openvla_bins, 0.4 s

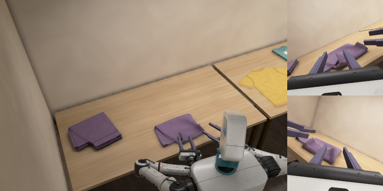R 420 217 1829, -74 -45 50, 65 -68 35, 64. L 259 270 1773, -12 -63 77, 98 6 20, 63. Base. Camera 2278, -6 -75 -66

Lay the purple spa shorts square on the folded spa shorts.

137 117 117 87 144 113 128 134 120 115 87 143 113 126 128 128 128
